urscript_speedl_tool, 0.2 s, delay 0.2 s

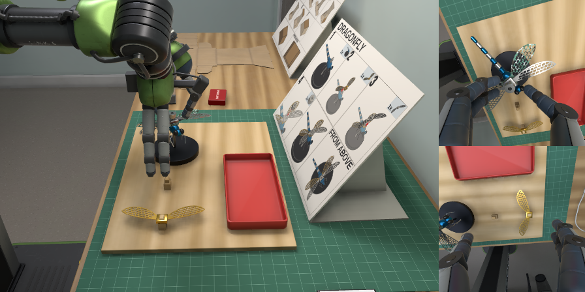R -103 386 605, 0 100 0, 3 0 -100, 126, tips 0 -75 146, 12 74 147, -12 74 147. L -102 422 795, -1 100 -2, 96 0 -29, 39, tips 0 28 145, 12 -28 146, -12 -28 146. Base. Camera 544, 0 54 84, 100 0 0

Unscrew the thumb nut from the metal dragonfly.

speedl(in_tool([0.000, 0.000, 0.000, 0.00, 0.00, 0.00]), a=5) # right
rq_move(0) # right
set_thumb([0.000, 0.000, 0.000]) # right
set_index([0.000, 0.000, 0.000]) # right
set_middle([0.000, 0.000, 0.000]) # right
speedl(in_tool([-0.001, 0.007, 0.005, 0.00, 0.00, 0.00]), a=5) # left
rq_move(206) # left
set_thumb([0.000, -0.018, 0.000]) # left
set_index([0.000, 0.023, 0.000]) # left
set_middle([0.000, 0.019, 0.000]) # left
set_base([0.000, 0.000, 0.00])
